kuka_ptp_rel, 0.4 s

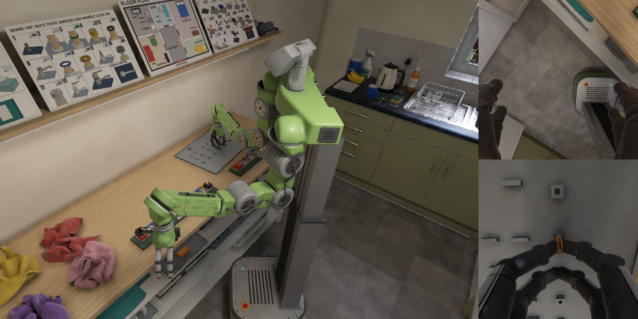R joints 59 4 39 59 136 126 -69, 320 -589 907, 0 0 -100, -83 55 0, 0, tips 18 -5 146, 18 10 146, -18 4 145, -18 -5 145. L joints 29 2 92 24 75 -165 136, 480 421 1147, 0 0 -100, 0 -100 0, 126, tips 18 74 147, 18 -74 147, -18 -74 147, -18 74 147. Torso joints 818. Base. Camera 311 1092 2068, -6 -80 -60, -100 4 5

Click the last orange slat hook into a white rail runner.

R: PTP_REL {A1 -2.06, A2 -4.26, A3 7.00, A4 1.84, A5 -4.99, A6 7.55, A7 -7.00}
R: GRIP(0.4)
L: PTP_REL {A1 0.00, A2 0.08, A3 -0.09, A4 0.00, A5 -0.01, A6 0.01, A7 -0.01}
